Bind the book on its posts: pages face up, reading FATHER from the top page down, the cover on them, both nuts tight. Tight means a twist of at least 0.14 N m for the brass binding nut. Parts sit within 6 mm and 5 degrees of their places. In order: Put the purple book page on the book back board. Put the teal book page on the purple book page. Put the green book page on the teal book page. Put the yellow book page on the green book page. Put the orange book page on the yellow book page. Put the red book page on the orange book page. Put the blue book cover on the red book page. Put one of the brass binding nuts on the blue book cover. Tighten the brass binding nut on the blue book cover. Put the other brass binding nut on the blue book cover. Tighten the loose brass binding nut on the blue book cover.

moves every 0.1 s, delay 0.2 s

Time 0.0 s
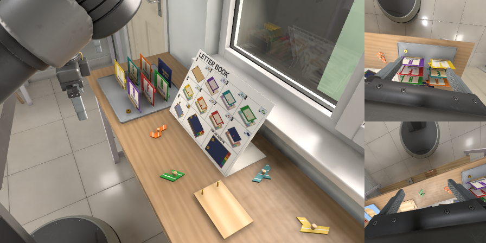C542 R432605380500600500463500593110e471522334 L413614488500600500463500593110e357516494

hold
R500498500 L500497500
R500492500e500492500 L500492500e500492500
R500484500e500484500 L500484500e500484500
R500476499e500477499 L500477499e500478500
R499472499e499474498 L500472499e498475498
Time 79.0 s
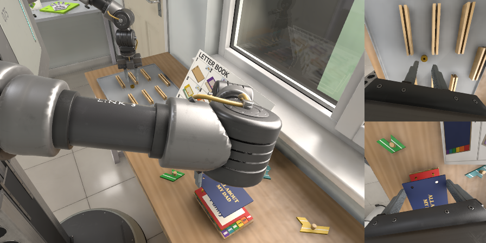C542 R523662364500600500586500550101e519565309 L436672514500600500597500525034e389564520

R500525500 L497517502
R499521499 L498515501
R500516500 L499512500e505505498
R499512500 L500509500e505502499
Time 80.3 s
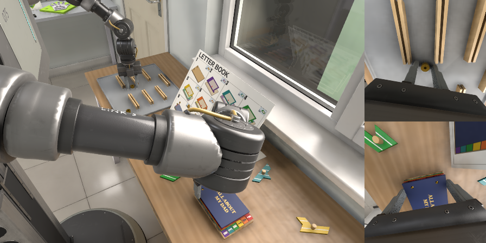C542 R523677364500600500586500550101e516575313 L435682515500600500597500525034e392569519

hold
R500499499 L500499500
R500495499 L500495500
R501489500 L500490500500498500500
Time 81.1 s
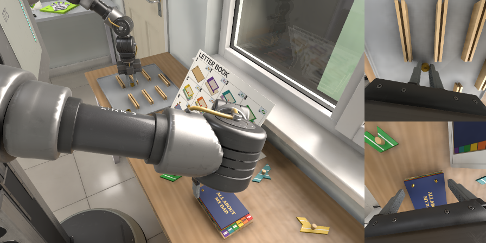C542 R523674364500600499586500550110e517573312 L435679515500600500595500530020e390567520

R499479504515517506460e501494461 L499473495500454500500
R499484505520522509460 L499474494499453500500
R499486506522524512500 L498475491499452500500
R499486507523524514460 L497476488499452501500
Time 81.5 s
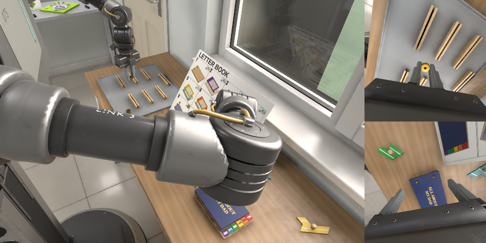C542 R523663365496599512592499538110e518568302 L435668514501600501568499574020e385562521

R500486508523524517460 L495479485500452501500e496492501
R500486509522523518460 L494483482500454500500e496492501
R502487510519520518460 L493488477500460500500
R502488511516516516460 L492493475499469500500
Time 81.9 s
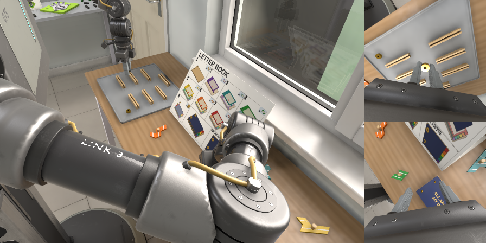C542 R522657368487589543599511507062e514572283 L434658510500600500508500600020e382559521

R503491511511511511467 L493496479499481500500
R503495509506506506500 L495498484
R502498505 L498499492500498500500
R501499503501500501500 L499500497
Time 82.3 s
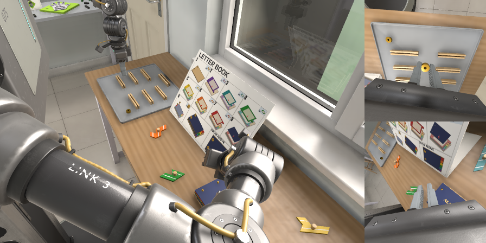C542 R523652372482574565594532489004e509578274 L431654501500600500464500593020e380558522

hold
hold
hold
hold
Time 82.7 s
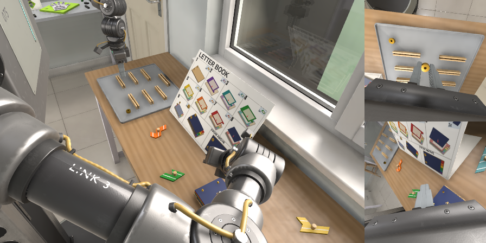C542 R524652373482572567593535488000e509579275 L430654499500600500462500593020e380558522

hold
B500500496
B500500484
B500500466
R501500497 L502499498 B500500450
B500500440
